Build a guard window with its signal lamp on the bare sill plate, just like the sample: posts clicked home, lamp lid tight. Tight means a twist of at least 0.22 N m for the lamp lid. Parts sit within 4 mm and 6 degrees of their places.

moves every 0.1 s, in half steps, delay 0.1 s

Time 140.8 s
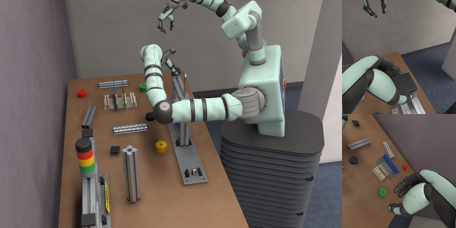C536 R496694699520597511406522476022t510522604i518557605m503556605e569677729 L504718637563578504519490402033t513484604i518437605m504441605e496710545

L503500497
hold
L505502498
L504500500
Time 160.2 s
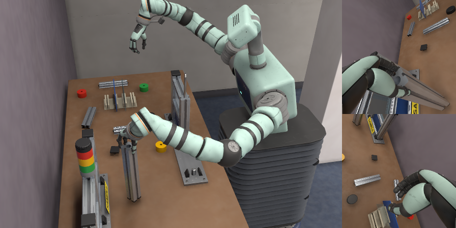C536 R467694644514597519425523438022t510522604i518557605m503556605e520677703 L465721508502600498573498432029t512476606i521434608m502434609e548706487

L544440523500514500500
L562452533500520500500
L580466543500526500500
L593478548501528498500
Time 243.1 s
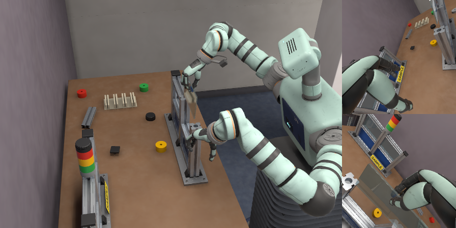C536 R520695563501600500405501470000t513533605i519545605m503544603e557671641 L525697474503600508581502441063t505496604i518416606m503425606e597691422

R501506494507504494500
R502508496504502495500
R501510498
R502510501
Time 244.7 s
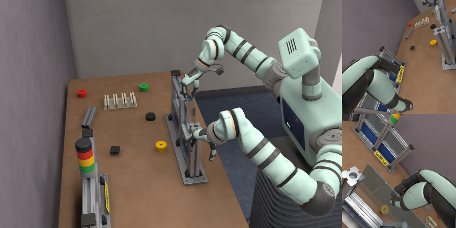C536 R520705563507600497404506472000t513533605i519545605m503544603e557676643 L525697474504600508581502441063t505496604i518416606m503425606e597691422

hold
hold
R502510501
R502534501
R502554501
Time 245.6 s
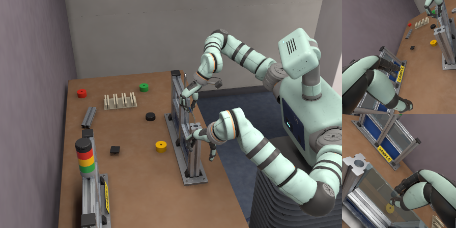C536 R520722563507600498404506472000t513533605i519545605m503544603e555684645 L525697474504600508581502441063t505496604i518416606m503425606e597691422

R502542501
R504526502
hold
R502498501
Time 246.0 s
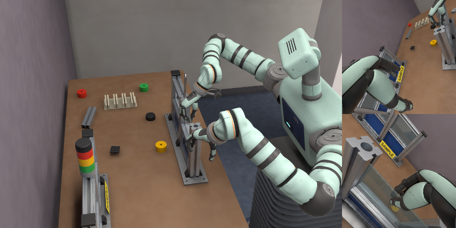C536 R520731563507600497404506472000t513533605i519545605m503543603e554687645 L525697474504600508581502441063t505496604i518416606m503425606e597691422

hold
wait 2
Rt498495500i500504501m500504500
Rt499497499i499504500
Rt500498499m500504500
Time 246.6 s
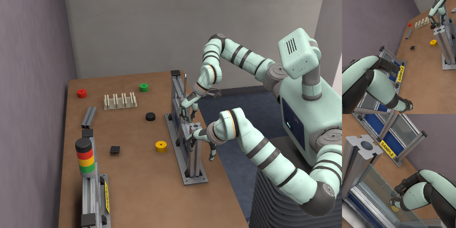C536 R519731563507600498404506472004t512531604i519547605m503546603e554687645 L525697474504600508581502441063t505496604i518416606m503425606e597691422

Rt501497498i499504500m500504499
Rt498493500i500504500m500506501
Rt497492501i500504500m500507502
Rt497494501i500504500m500507503
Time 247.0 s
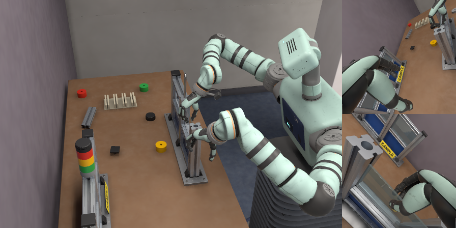C536 R519731563507600498404506472014t511525604i518551605m503552603e554687645 L525697474504600508581502441063t505496604i518416606m503425606e597691422

Ri500505501m501505502
Ri500504500
hold
Ri500501500
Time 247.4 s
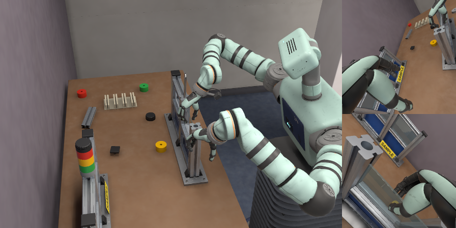C536 R519731563507600498404506472021t509523604i518556605m504557605e554687645 L525697474504600508581502441063t505496604i518416606m503425606e597691422

hold
R502494501t503497500i500503500m500503500
R504478502t503491500i500508500m500508500
R504460502t503486500i500513500m500513500
R503442499t501483500i500517500m500517500
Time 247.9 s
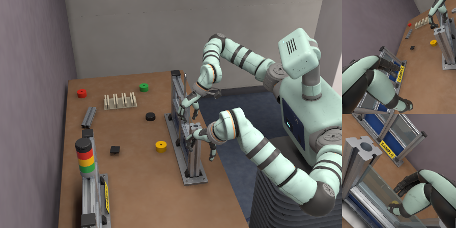C536 R520728563507600498404506472031t512518604i518561605m504561605e554685645 L525697474504600508581502441063t505496604i518416606m503425606e597691422

R498434499t501486500i500513500
R487440505m500508500
R470452514t500496500
R450468525499502502500
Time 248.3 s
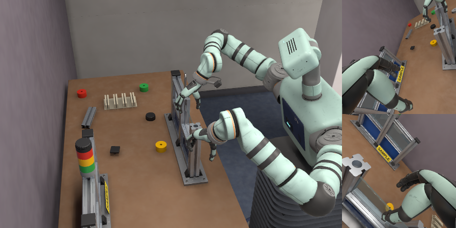C536 R517716564507600498404506472061t513503604i518576605m503576605e555681644 L525697474503600508581502441063t505496604i518416606m503425606e597691422

R435480535
R422492545
R413498552500502500500
R415504557499504502500
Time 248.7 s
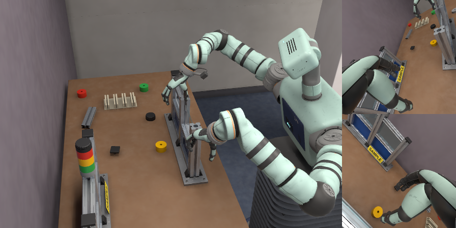C536 R501712572507600497404506473062t513502604i518576605m503576605e555684645 L525697474503600508581502441063t505496604i518416606m503425606e597691422

R424508557
R438506548501502503500
R455500535
R476498520
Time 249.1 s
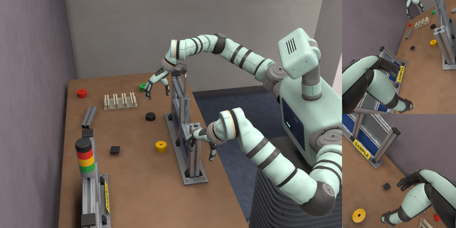C536 R485714583507600497403506475062t512502604i518576605m503576605e553687645 L525697474504600508581502441063t505496604i518416606m503425606e597691422

hold
hold
hold
hold
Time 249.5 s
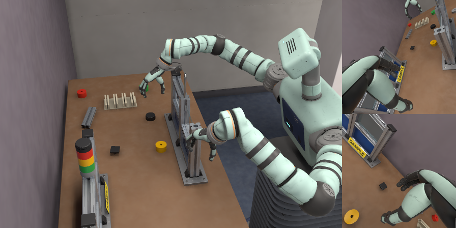C536 R483714584506600497403505475062t512502604i518576605m503576605e553688645 L525697474503600508581502441063t505496604i518416606m503425606e597691422

hold
R501496498
hold
hold
hold
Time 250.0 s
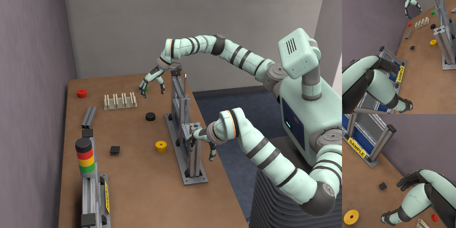C536 R483714584506600497403505475062t512502604i518576605m503576605e553688644 L525697474504600508581502441063t505496604i518416606m503425606e597691422

B500498502
B501490508
B503479516
B505469523
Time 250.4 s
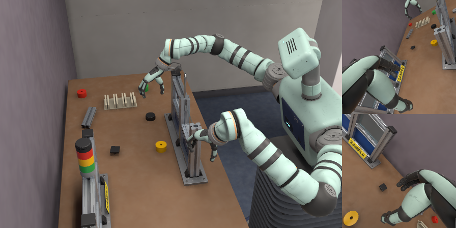C536 R481713583506600498404505473062t513502604i518576605m503576605e549688646 L526697473503600508582502443063t505496604i518416606m503425606e599691425

B507459530
B508451537
B509445542
B511440545
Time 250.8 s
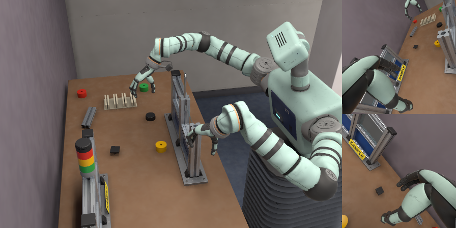C536 R470714585506600498407505462062t512502604i518576605m503576605e532688654 L526697482502600508588502453063t505496604i518416606m503425606e605691440

B512437548
B512436549
B511437548
B510439546
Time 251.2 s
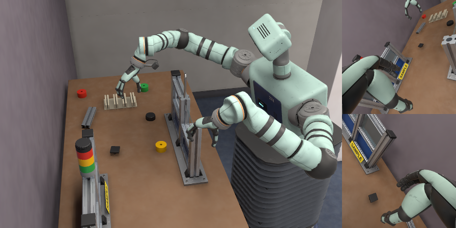C536 R455714584507600499414505449062t512502604i518576605m503576605e506688662 L527697490501600508594502466063t505496604i518416606m503425606e610691461

B510444542
B509451537
B507458531
B505467524
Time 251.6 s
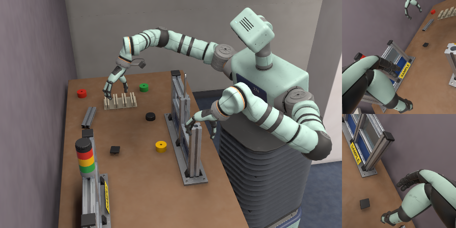C536 R444714583507600499421505439062t512502604i518576605m503576605e486688665 L526697498500600508597501477063t505496604i518416606m503425606e613691478

B503478517
B501489509
hold
hold
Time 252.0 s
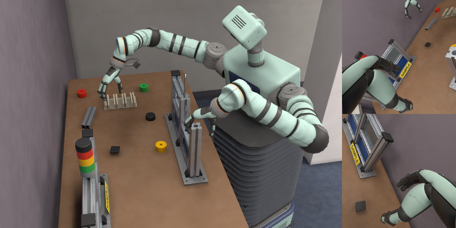C536 R442714582507600500423505437062t512502604i518576605m503576605e480687666 L526697499500600508598502481063t505496604i518416606m503425606e614691483

hold
hold
hold
hold
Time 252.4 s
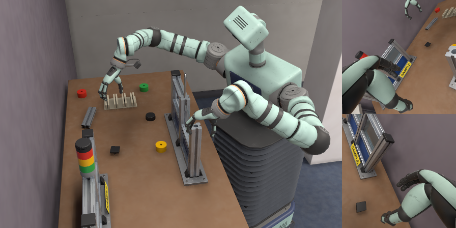C536 R442714582507600500423505437062t512502604i518576605m503576605e480688666 L526697499500600508598502481063t505496604i518416606m503425606e613691483

L504496502
hold
hold
R498498504
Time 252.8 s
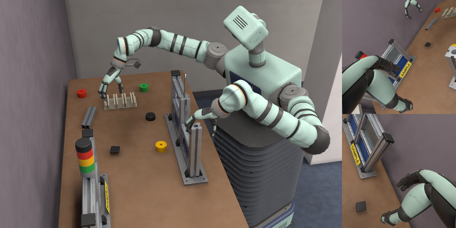C536 R442714582507600500423505437062t512502604i518576605m503576605e480688666 L526697499500600508598502481063t505496604i518416606m503425606e613691483

R484508513
R468522525
R453536539
R442544549500502500500
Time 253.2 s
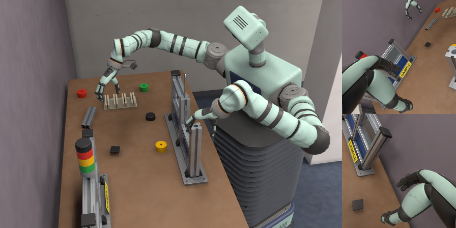C536 R435719586507600500423505437062t512502604i518576605m503576605e480691668 L526697499500600509598502481063t505496604i518416606m503425606e613691483

R436554560499512502500
R432562567500524504500
R432566573500532504500
R437570577501534503500
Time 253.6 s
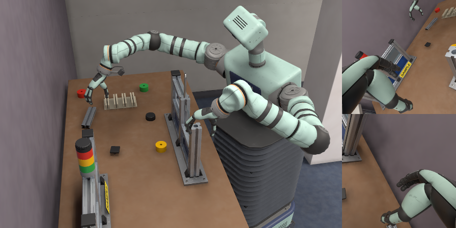C536 R419733600506600499414504450062t513502604i518576605m503576605e480697674 L526697499500600508598502481063t505496604i518416606m503425606e613691483

R441572582503536503500
R447574584502536505500
R451576586502536505500
R455574585502534505500
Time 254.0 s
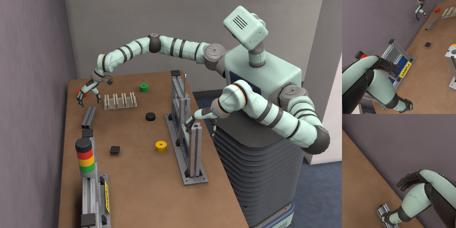C536 R406750619503600499403503475062t513502604i518576605m503576605e481702678 L526697499500600508598502481063t505496604i518416606m503425606e613691483

R464570580500532504500
R472564575501530503500e498520499
R482552562503526503500
R491540546503520503500
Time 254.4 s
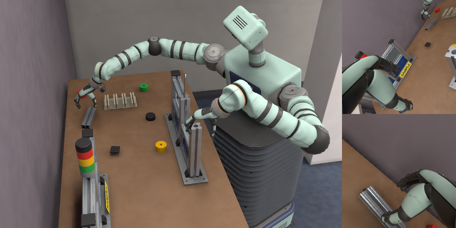C536 R399765635501600499400501497062t513502604i518576605m503576605e482707680 L526697499500600508598502481063t505496604i518416606m503425606e613691483

R499534528501512503500
R501526513500506500500
R502514505
hold
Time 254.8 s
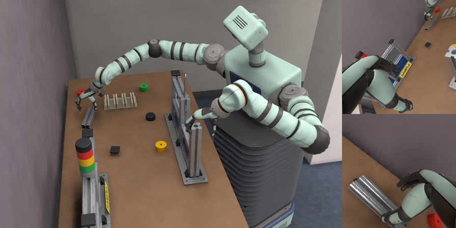C536 R398772639501600500400501503062t512502604i518576605m503576605e482709680 L526697499500600508598502481063t505496604i518416606m503425606e613691483

hold
hold
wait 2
R506504501501508503500
R511516500501514503500
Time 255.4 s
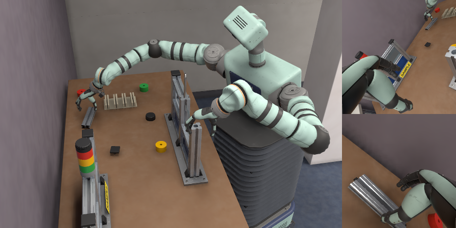C536 R398772639501600500400501504062t512502604i518576605m503576605e482710680 L526697499500600508598502481063t505496604i518416606m503425606e613691483

R511528500500512500500
R509536499
R506536501
R504530500
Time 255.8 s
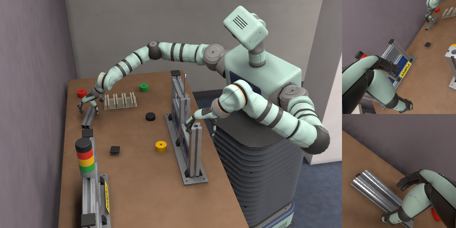C536 R400779639500600500401500511062t513502604i518576605m503576605e482713679 L526697499500600508598502481063t505496604i518416606m503425606e613691483

R504516500
hold
hold
R502494501
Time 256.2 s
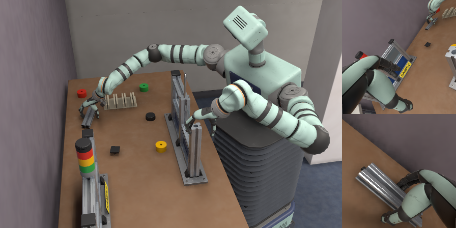C536 R400783639500600500401500511062t513502604i518576605m503576605e482714678 L526697499500600508598502481063t505496604i518416606m503425606e613691483

Rt501508500i500494500m500495500
Rt503521500i500483500m500485500
Rt502524501i502489502m499488502
Rt502522500i501488501m499487501
Rt502522498i501489500m500487499
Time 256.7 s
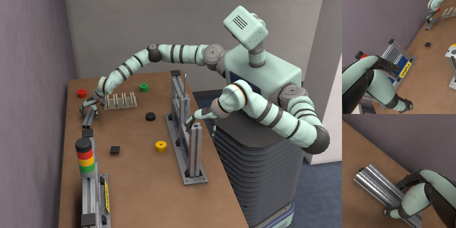C536 R400782639500600500401500511037t514517606i519566607m503566607e482714678 L526697499500600508598502481063t505496604i518416606m503425606e613691483

Rt502528494i500485499m500485498
Rt501530492
Rt500531492
Rt499531492
Rm501485497
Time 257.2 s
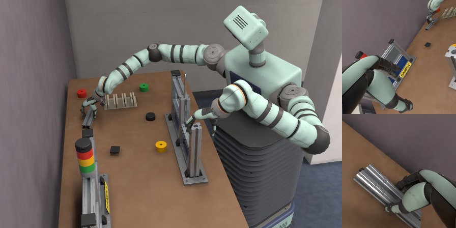C536 R400782639500600500401500511035t514519607i520565608m502566609e482714678 L526697499500600508598502481063t505496604i518416606m503425606e613691483

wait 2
R502484501
R502462501
R503436499502498501500
R504412495502496501500
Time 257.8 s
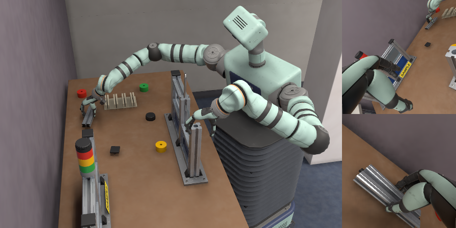C536 R399777639500600500401500511035t513519607i520565608m503567609e482711680 L526697499500600508598502481063t505496604i518416606m503425606e613691483

R506392485500494500500
R509382478500494500500
R513378469500494500500e498454490
R515378461500494500500
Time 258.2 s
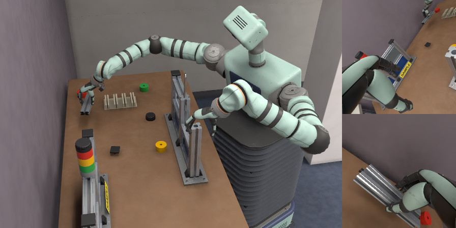C536 R401754635500600501400500506035t513519607i520565608m503567609e483701681 L526697499500600508598502481063t505496604i518416606m503425606e613691483

R518384451500492500500
R523392440501492498500
R530400430503492499500
R537406422502494501500
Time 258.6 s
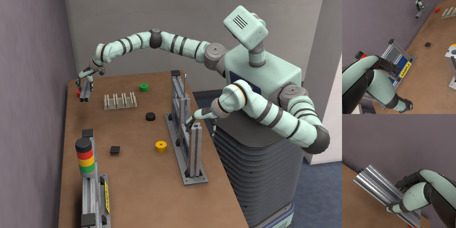C536 R405730624500600501400500501035t512519607i520565608m503567609e482693676 L526697499500600508598502481063t505496604i518416606m503425606e613691483

R544414417500494500500
R549426414500492500500
R561440413500492500500
R573450409500492500500e496474448
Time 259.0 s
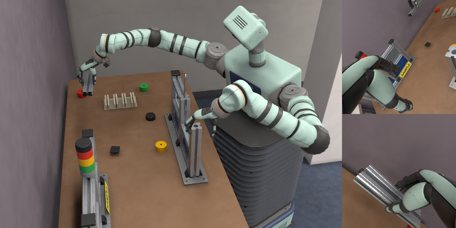C536 R415713605500600502400500495035t512519607i520565608m503567609e480687665 L526697499500600508598502481063t505496604i518416606m503425606e613691483

R581464413500492500500e499472452
R585478419500494500500
R584490436500496500500
R580504454501496498500
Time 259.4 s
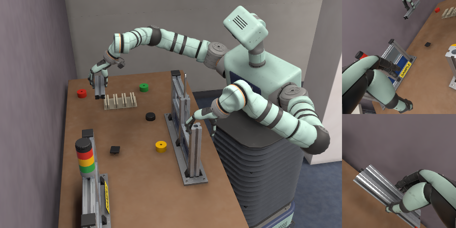C536 R433707587499600502400499490035t512519607i520565608m503567609e480682657 L526697499500600509598502481063t505496604i518416606m503425606e613691483

R567510470
R553512483
R530506495
hold
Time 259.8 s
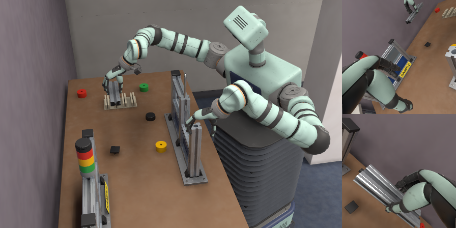C536 R446710581499600502401499489035t512519607i520565608m503567609e481681656 L526697499500600509598502481063t505496604i518416606m503425606e613691483

hold
hold
hold
hold
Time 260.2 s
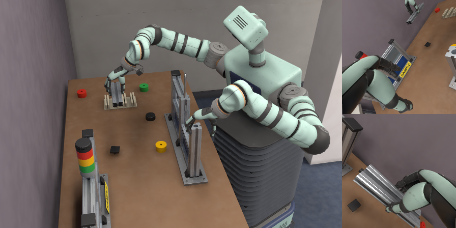C536 R446710581500600502401500489035t512519607i520565608m503567609e481681656 L526697499500600509598502481063t505496604i518416606m503425606e613691483

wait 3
B500503498
B499510492
B497521483
B496532475
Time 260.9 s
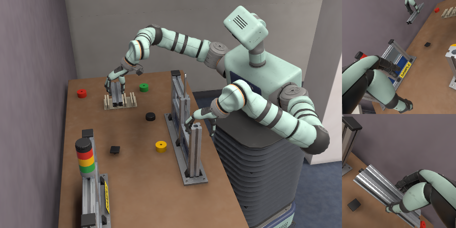C536 R447710582500600502400500491035t512519607i520565608m503567609e485681656 L525697499500600508598501479063t505496604i518416606m503425606e613691479

B496542468
B495551461
B495557456
B495561452
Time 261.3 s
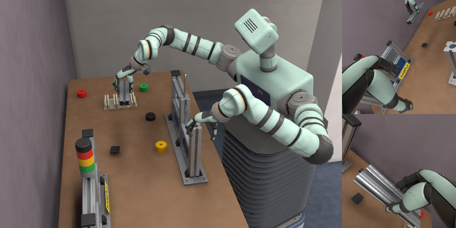C536 R456710583500600502400500500035t512519607i520565608m503567609e498681654 L526697494501600508595502470063t505496604i518416606m503425606e612691468

B494564450
B494564450
B495563451
B495559454
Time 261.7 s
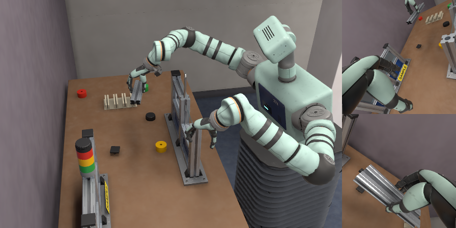C536 R471710585500600502401500517035t512519607i520565608m503567609e528681647 L526697484502600508589502454063t505496604i518416606m503425606e603691442

B495554459
B495546464
B496537471
B497527479
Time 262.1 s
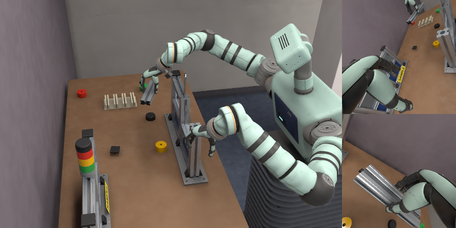C536 R482710583501600503404500529035t512519607i520565608m503567609e545681640 L524698477503600508583502444063t505496604i518416606m503425606e597691428

B498516488
hold
hold
R514496487 B500500500
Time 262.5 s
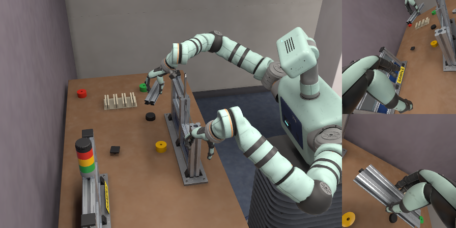C536 R485710583501600502405500532035t512519607i520565608m503567609e548681638 L523697476504600508581502441063t505496604i518416606m503425606e595691425

R532492461500498500500
R549488440502488501500
R561488433502478501500
R574490434503470499500
